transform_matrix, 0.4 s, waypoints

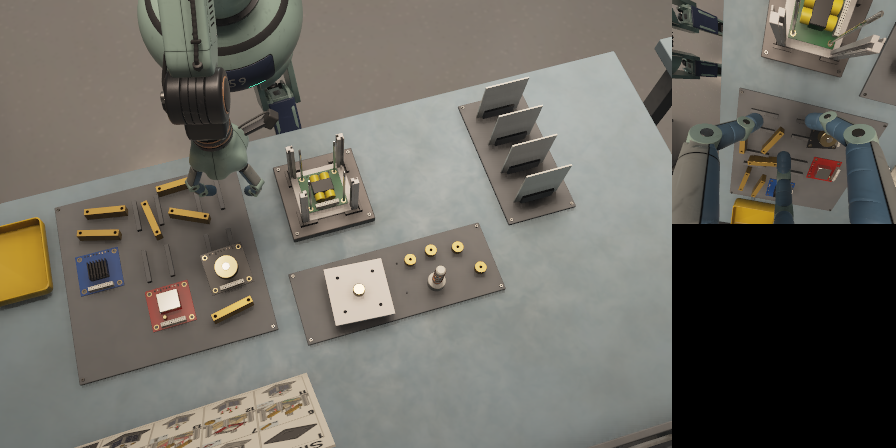R 368 -71 119, -3 4 -100, 96 -29 -4, 54, tips 0 -35 147, 31 18 147, -30 17 146. Base. Camera 934 -64 1136, -39 12 -91, 29 96 0
matrix: 0.294 0.955 -0.034 0.368 0.955 -0.293 0.040 -0.071 0.029 -0.044 -0.999 0.119; gripper: 0.054; thumb: 0.000 -0.035 0.147; index: 0.031 0.018 0.147; middle: -0.030 0.017 0.146
base: 0.000 0.000 0.000

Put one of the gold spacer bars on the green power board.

matrix: 0.444 0.892 -0.083 0.365 0.896 -0.442 0.039 -0.158 -0.002 -0.091 -0.996 0.048; index: 0.031 0.018 0.146
